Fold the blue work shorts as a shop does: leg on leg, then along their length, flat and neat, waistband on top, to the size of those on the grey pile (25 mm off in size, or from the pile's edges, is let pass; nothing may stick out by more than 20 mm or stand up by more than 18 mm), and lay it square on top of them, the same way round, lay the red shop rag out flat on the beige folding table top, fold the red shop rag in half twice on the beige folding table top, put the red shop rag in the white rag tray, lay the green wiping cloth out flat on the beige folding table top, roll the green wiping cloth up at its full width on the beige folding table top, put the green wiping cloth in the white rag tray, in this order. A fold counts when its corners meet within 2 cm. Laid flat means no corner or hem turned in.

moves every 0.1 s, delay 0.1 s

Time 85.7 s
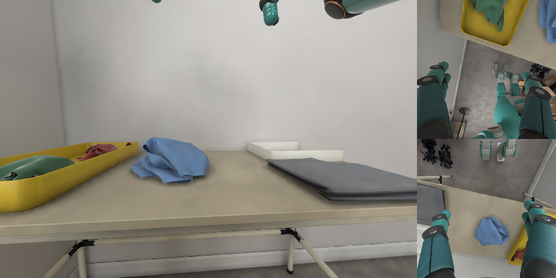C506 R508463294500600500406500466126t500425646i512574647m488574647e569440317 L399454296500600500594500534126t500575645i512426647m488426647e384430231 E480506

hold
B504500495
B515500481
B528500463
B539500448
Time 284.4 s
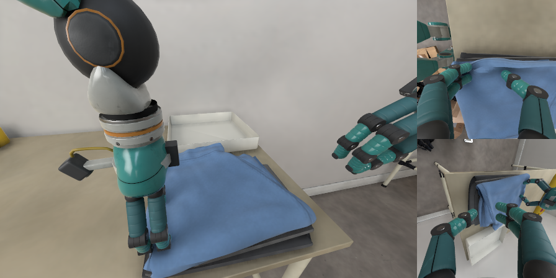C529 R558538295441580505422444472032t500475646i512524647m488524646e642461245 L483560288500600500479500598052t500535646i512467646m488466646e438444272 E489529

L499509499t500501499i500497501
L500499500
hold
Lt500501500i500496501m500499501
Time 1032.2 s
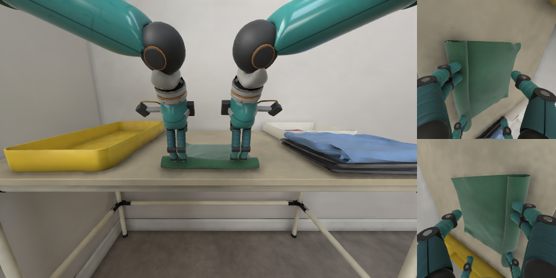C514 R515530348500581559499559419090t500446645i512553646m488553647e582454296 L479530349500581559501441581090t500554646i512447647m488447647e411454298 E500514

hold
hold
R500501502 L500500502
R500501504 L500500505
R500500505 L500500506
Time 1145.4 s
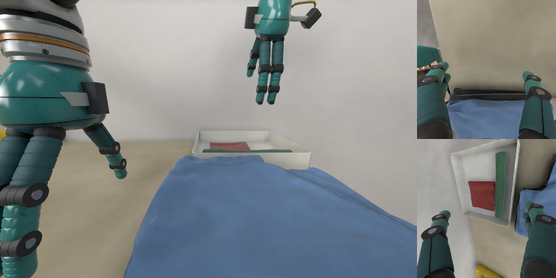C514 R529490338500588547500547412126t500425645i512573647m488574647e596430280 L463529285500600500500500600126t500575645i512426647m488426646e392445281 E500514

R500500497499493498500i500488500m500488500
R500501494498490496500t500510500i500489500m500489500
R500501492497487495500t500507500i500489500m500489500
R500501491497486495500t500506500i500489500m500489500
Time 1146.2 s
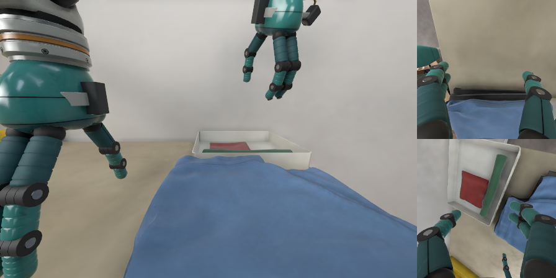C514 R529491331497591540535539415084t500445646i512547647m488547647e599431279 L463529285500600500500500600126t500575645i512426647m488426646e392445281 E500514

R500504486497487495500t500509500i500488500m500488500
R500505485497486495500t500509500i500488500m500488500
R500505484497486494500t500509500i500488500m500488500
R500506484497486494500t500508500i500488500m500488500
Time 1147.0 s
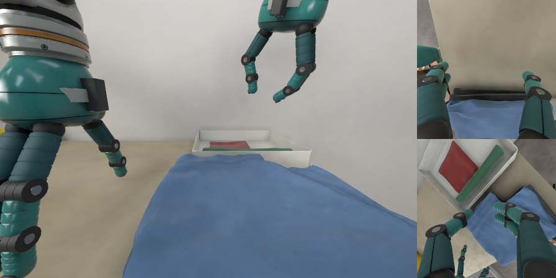C514 R529489324496595531574523437036t500468646i512521647m488521647e602424286 L464522291500600500499500600126t500575645i512426647m488426646e393439286 E500514

R500509481497487495500t500502499i500498499m500498499
R500509481497486495500t500505498i500495498m500494498
R500509480497487495500t500503500i500499500m500499500
R500509479496490495500t500506499i500497499m500497499
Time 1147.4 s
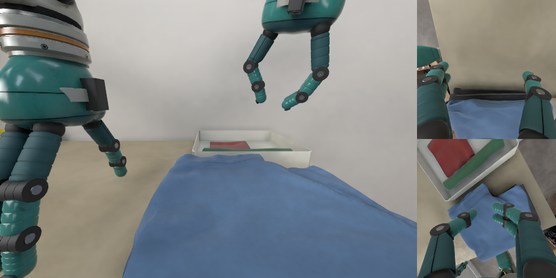C514 R529493315498596526587515453024t500475645i512517646m488517646e603425286 L464522291500600500499500600126t500575645i512426647m488426646e393439286 E500514

R499509477496495497500t500509498i500495499m500495499e496497501
R498511473494502499500t500502500i500501500m500501500
R496513469493509501500t500501500i500500501m500500501
R495515467492511501500t500498501i500504501m500504501
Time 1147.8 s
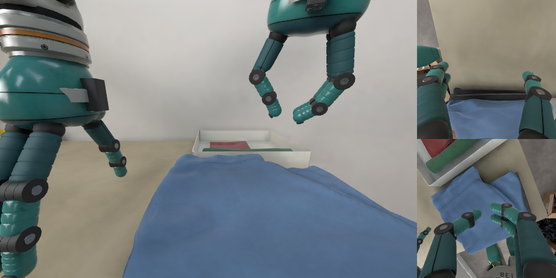C514 R529498304501598519589508455016t500482644i512515645m488515646e601425287 L464522291500600500499500600126t500575645i512426647m488426646e393439286 E500514

R494516465492512502500t500499501
R494517467493512502500e490501507
R494518471492511501500
R494518478492511501500
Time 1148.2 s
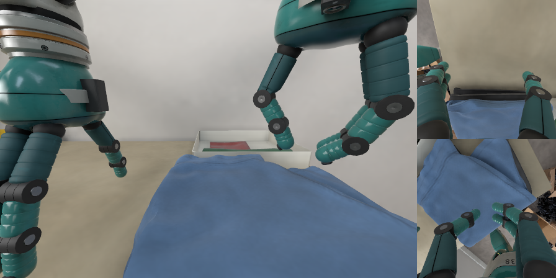C514 R526506289501600508579504439020t500481645i512518646m488518646e598426290 L464523291500600500499500600126t500575645i512426647m488426646e393439286 E500514

R496518486493510502500
R498517492496506501500
R498517496
R498517498e494506506
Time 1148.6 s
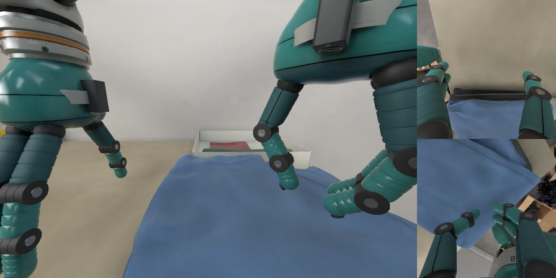C514 R525514283500600500571500430020t500481645i512518646m488518646e594430294 L464523291500600500499500600126t500575645i512426647m488426646e393439286 E500514

R500516499
R500513499
R500510500
R500506500
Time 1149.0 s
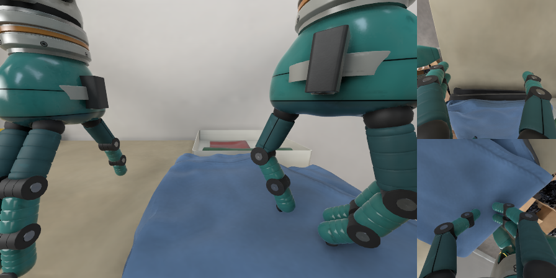C514 R524519282500600500572500430020t500481645i512518646m488518646e592432296 L464522291500600500499500600126t500575645i512426647m488426646e393439286 E500514

hold
hold
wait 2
R500502500
R500503500
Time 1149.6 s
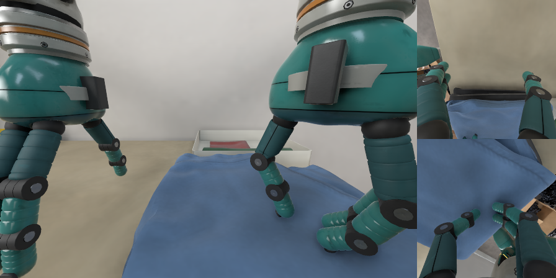C514 R524521283500600500572500430020t500481645i512518646m488518646e592433297 L464522291500600500499500600126t500575645i512426647m488426646e393439286 E500514

R500503500
R500503500
R500503500
R500503500
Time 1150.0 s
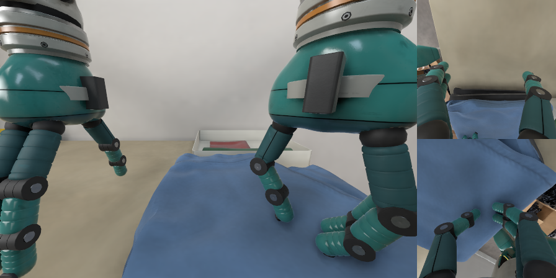C514 R524522283500600500572500430020t500481645i512518646m488518646e591434297 L464522291500600500499500600126t500575645i512426647m488426646e393439286 E500514

R501503500
R501503500
R501503500
R500504500
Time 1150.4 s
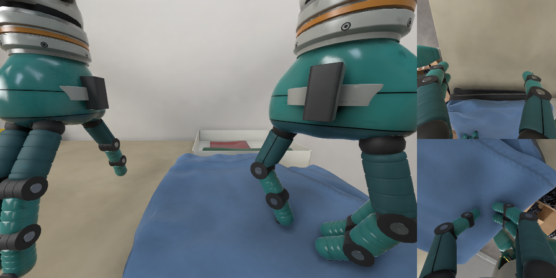C514 R525523283500600500572500430020t500481645i512518646m488518646e591435298 L464522291500600500499500600126t500575645i512426647m488426646e393439286 E500514

R500504500
R500500500m500501501
Ri500500501
Rt500501500
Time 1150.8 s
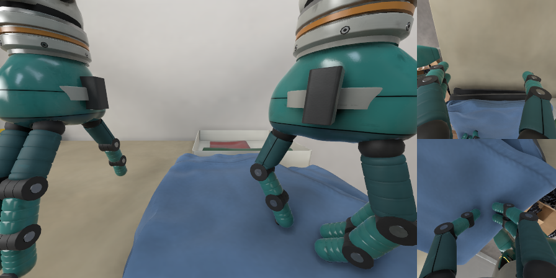C514 R525523283500600500572500430020t500481645i512518646m488518646e591435298 L464522291500600500499500600126t500575645i512426647m488426646e393439286 E500514

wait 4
R501501500
R501502500
R502502500
R503502500i500501500
R503502500m500502501
R504501500
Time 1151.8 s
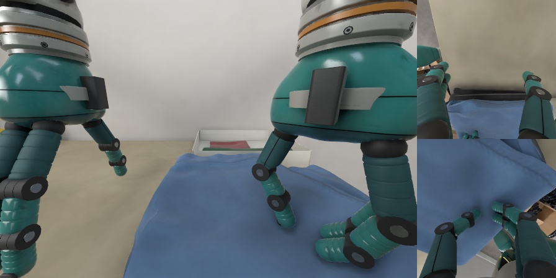C514 R525524283500600500572500430019t500481645i512517647m488517646e592436297 L464522291500600500499500600126t500575645i512426647m488426646e393439286 E500514

R504501500
R504502500i500502500m500503501
R504502500
R505501500
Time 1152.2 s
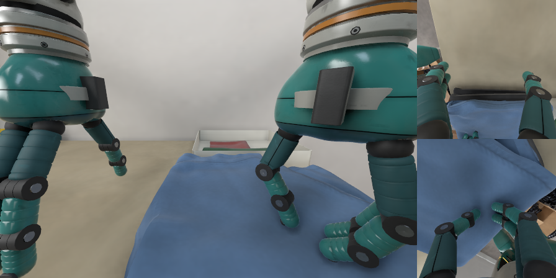C514 R526524283500600500572500430019t500481645i512517646m488517646e593436297 L464522291500600500499500600126t500575645i512426647m488426646e393439286 E500514

R505501500m500504501
Ri500502501
R502502499
Rm500504501
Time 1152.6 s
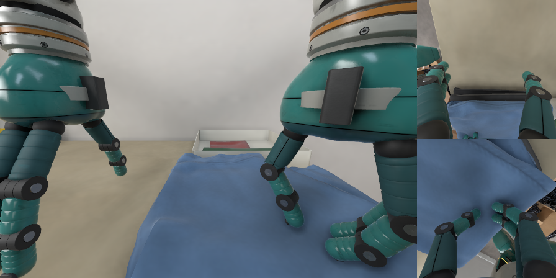C514 R527524283500600500572500430019t500481645i512518646m488517646e595436296 L464522291500600500499500600126t500575645i512426647m488426646e393439286 E500514

R502501500
Rm500505501
Ri500503501
Rt500500501
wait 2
R502500500m500504502
R502499499
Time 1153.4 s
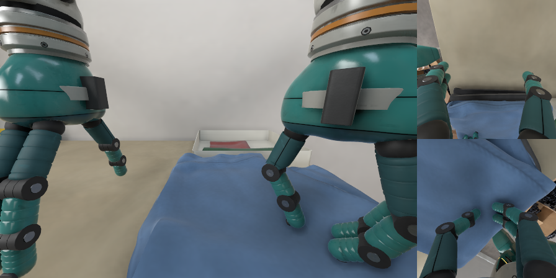C514 R528523283500600500572500430020t500481646i512518646m488518646e595436296 L464522291500600500499500600126t500575645i512426647m488426646e393439286 E500514

R501498499t500500499
R501496500i500502501
R501494500
R500491500i500500501
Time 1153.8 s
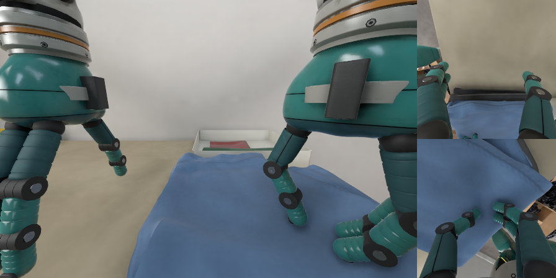C514 R528522283500600500572500430021t500481646i512519647m488520648e595435295 L464522291500600500499500600126t500575645i512426647m488426646e393439286 E500514

R500488500i500499500m500500499
R500484500i500498499m500497499
R500482499
R500484499
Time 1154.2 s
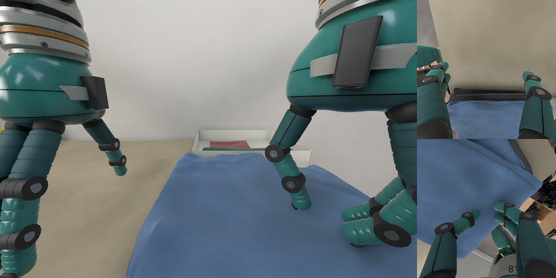C514 R528517283500600500572500430022t500481645i512519647m488521647e597432293 L464522291500600500499500600126t500575645i512426647m488426646e393439286 E500514

R500487500
R500492501
hold
R500500500
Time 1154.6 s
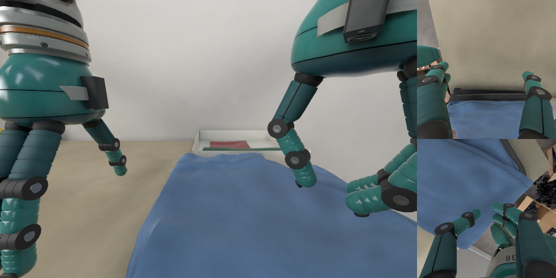C514 R528511282500600500572500430020t500481645i512518647m488519647e598429291 L464522291500600500499500600126t500575645i512426647m488426646e393439286 E500514

hold
R499501499
R497504499e495498502
R494507499
R493511499
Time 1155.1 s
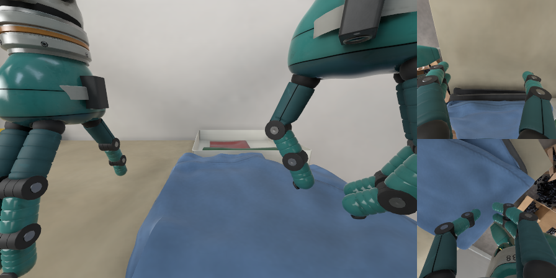C514 R527512282500600500572500430020t500481645i512518647m488518647e597429292 L464522291500600500499500600126t500575645i512426647m488426646e393439286 E500514

R492514498
R493513498
R495512498
R496511498
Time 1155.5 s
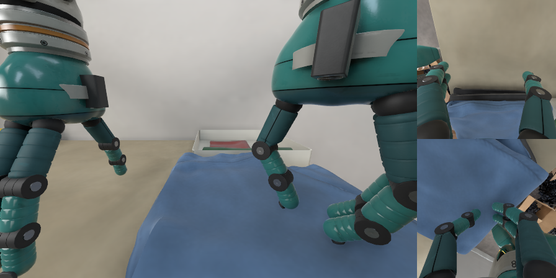C514 R524518281500600500572500430020t500481645i512518647m488518647e592431296 L464522291500600500499500600126t500575645i512426647m488426646e393439286 E500514

R496510498
R497509499
R499508500
R500506500
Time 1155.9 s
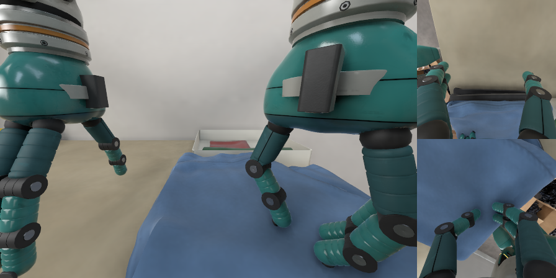C514 R523522281500600500572500430020t500481645i512518647m488518647e589434298 L464522291500600500499500600126t500575645i512426647m488426646e393439286 E500514

R500504500
R500503500
R500504500
hold
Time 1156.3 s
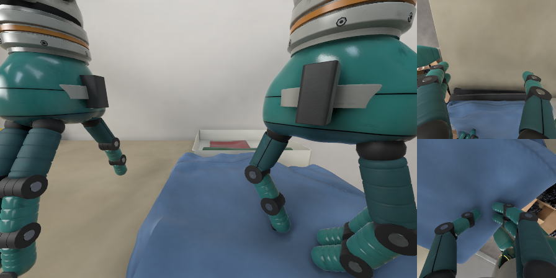C514 R523523281500600500572500430020t500481645i512518646m488518647e588435299 L464522291500600500499500600126t500575645i512426647m488426646e393439286 E500514

hold
R501502501t500499501
hold
R502502500
R503502500
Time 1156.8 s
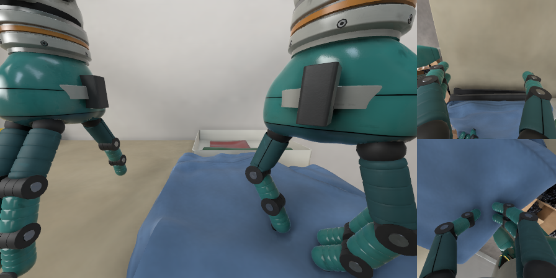C514 R523523281500600500572500430020t500481646i512518646m488518647e589435299 L464522291500600500499500600126t500575645i512426647m488426646e393439286 E500514

R504503501
R505503500
R506503500i500501501m500501500
R506503500
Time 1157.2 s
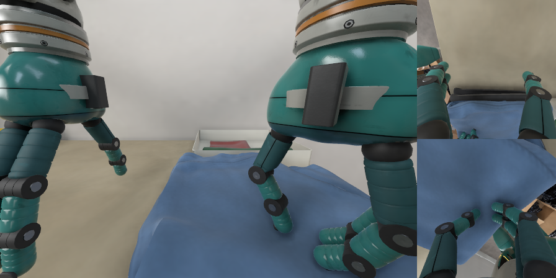C514 R524523281500600500572500430019t500481646i512517646m488517646e590435298 L464522291500600500499500600126t500575645i512426647m488426646e393439286 E500514

R507503500i500502501
R507503500m500503501e504497498
R507503501t500500499i500504501e500489496
R506503501m500504501e497484495
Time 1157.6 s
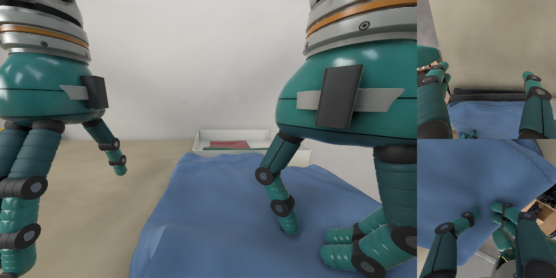C514 R525524281499600500572500430019t500480646i512516646m488516646e592435297 L464522291500600500499500600126t500575645i512426647m488426646e393438286 E500514

Rt500501499m500504501
Ri500505502m500505502
Rt500501500i500506502m500505502
R503502500
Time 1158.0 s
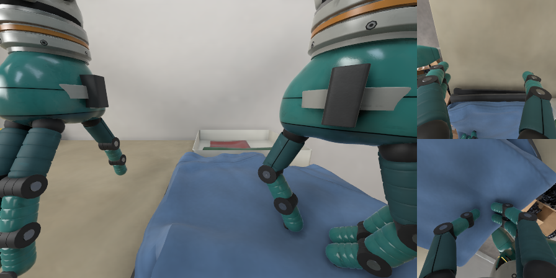C514 R526523281499600500572500430019t500480645i512516646m488516646e591431296 L464522291500600500499500600126t500575645i512426647m488426646e393439286 E500514

Ri500506502m500505502
Rt500501500m500505502
R502502500i500506502m500505502
R500502500m500505502
R499503500i500506502
R498503500t500501501i500506502m500505502
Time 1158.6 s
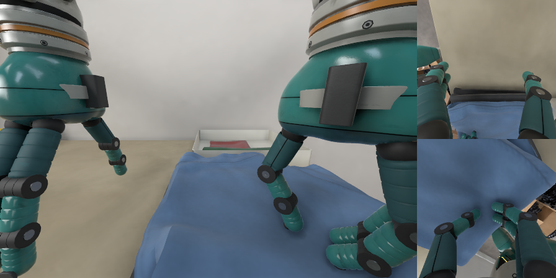C514 R526523281500600500572500430019t500481645i512518647m488518647e591430296 L464522291500600500499500600126t500575645i512426647m488426646e393439286 E500514

R497502499t500500501i500506502m500505501
R497502499
R496503499
R496503499t500498501m500502501
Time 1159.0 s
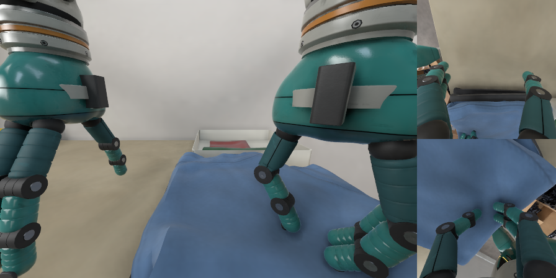C514 R525523281500600500572500430020t500483645i512520647m488520647e589430297 L464522291500600500499500600126t500575645i512426647m488426646e393439286 E500514

R496503499t500497501i500503501
R496503499i500502501m500500501
R495503499t500496501i500501501
R494503499m500499500
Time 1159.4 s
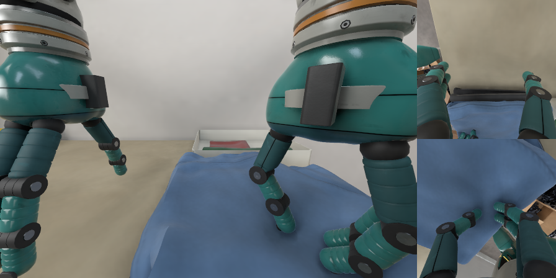C514 R523523281501600500572499430021t500483645i512521647m488521647e587430298 L464522291500600500499500600126t500575645i512426647m488426646e393439286 E500514

R494502499t500496501i500500501m500498500e493498502
R494502500t500496501i500499500
R495503500t500496501m500497500
R495503500m500497499
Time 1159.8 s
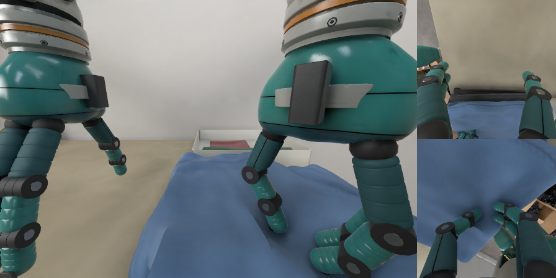C514 R521523281501600500572499430021t500482646i512520648m488520647e585429298 L464522291500600500499500600126t500575645i512426647m488426646e393439286 E500514

Rt500496500i500499499
R496503501m500497499
Rt500496501
Rt500496501i500499500
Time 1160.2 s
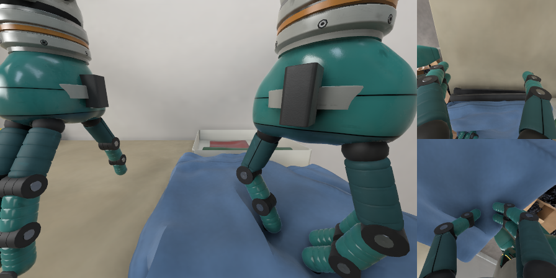C514 R520523281501600500572499430021t500481645i512519646m488519646e583430299 L464522291500600500499500600126t500575645i512426647m488426646e393439286 E500514

Rt500501500i500498500
Rt500506498i500495499m500495499
Rt500509497i500493498m500492498
R499502500
Rt500504499i500496499m500495499
Rt500500501i500499501m500498500
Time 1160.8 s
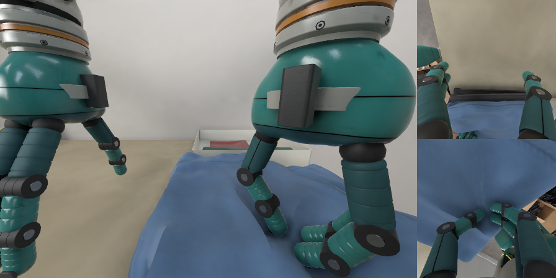C514 R520524281500600500572500430008t500489642i512513645m488513645e583430299 L464522291500600500499500600126t500575645i512426647m488426646e393439286 E500514

Rt500498502i500501501m500500501
Rt500497502
hold
Ri500501501
R500501500
R500500500t500498501
R500499500
R500499500
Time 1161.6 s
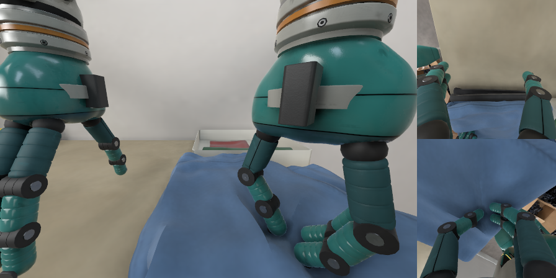C514 R520523281500600500572500430010t500487644i512513646m488514646e583430299 L464522291500600500499500600126t500575645i512426647m488426646e393439286 E500514

R500498500
R500496501
R501493501
R502490501
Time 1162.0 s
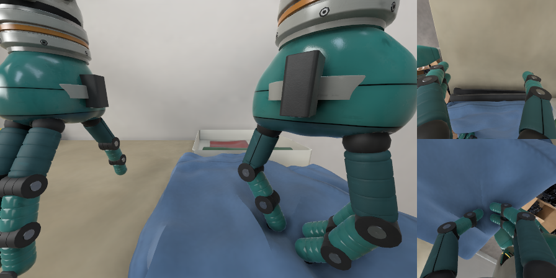C514 R520522281500600500572500430011t500486645i512514646m488514646e584429298 L464522291500600500499500600126t500575645i512426647m488426646e393439286 E500514

R503487501
R503485501t500495500i500504500m500504500
R500501500
hold
